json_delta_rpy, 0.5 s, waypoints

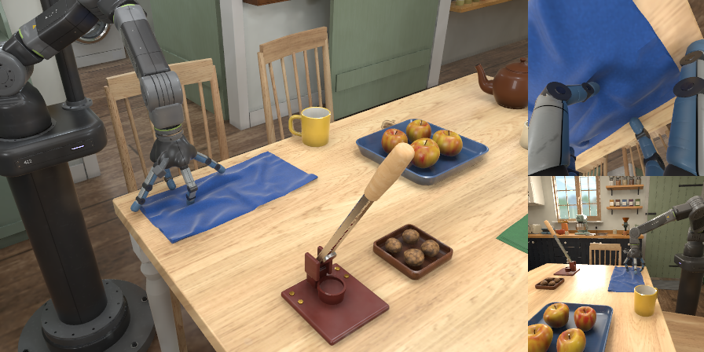R 498 236 15, -1 4 -100, -100 -5 1, 70, tips 0 -43 146, 112 0 131, 0 43 146, -115 0 129. Camera 1381 -106 603, -72 47 -51, 56 82 -4

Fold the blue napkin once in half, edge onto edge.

{"arm": {"position": {"x": -0.6, "y": -3.7, "z": 6.1}, "rotation": {"roll": 0.0, "pitch": 0.0, "yaw": 1.1}, "grip": 0.38, "thumb": {"thumb_x": 0.0, "thumb_y": 4.7, "thumb_z": -0.4}, "index": {"index_x": -1.5, "index_y": 0.0, "index_z": 1.0}, "middle": {"middle_x": 0.0, "middle_y": -6.6, "middle_z": -0.2}, "ring": {"ring_x": 5.9, "ring_y": 0.0, "ring_z": 4.9}}}
